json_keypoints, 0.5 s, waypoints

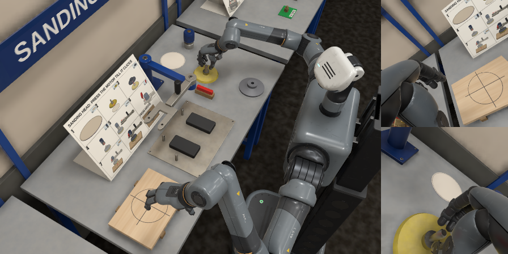R 588 -358 914, 0 1 -100, 97 -23 0, 26, tips 17 25 123, 25 68 125, 6 68 125, -14 68 121. L 405 452 1142, 0 0 -100, -100 0 0, 96, tips 17 13 122, 29 -106 123, 6 -107 125, -18 -107 121. Base. Camera 193 858 2119, 22 -56 -80, -93 -37 1
{"right": {"points": [587.7, -359.0, 1034.0, 565.2, -353.0, 914.0, 610.2, -363.4, 914.0], "thumb": [16.9, 25.2, 123.2], "index": [25.4, 67.6, 125.0], "middle": [5.6, 68.1, 124.6], "ring": [-14.5, 68.4, 120.9]}, "left": {"points": [405.1, 451.6, 1262.4, 347.1, 451.6, 1142.5, 463.1, 451.6, 1142.4], "thumb": [16.9, 12.6, 122.0], "index": [29.1, -106.0, 123.5], "middle": [5.6, -106.9, 124.6], "ring": [-18.0, -107.0, 121.0]}, "base": [0.0, 0.0, 0.000]}

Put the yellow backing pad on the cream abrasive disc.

{"right": {"points": [587.2, -359.0, 1010.8, 575.0, -355.4, 890.8, 600.5, -361.3, 890.8], "thumb": [17.9, 39.2, 121.3], "index": [24.9, 56.6, 123.1], "middle": [5.6, 58.4, 123.6], "ring": [-14.1, 61.5, 120.9]}, "left": {"points": [404.6, 451.8, 1262.5, 346.6, 451.8, 1142.6, 462.6, 451.8, 1142.5]}}
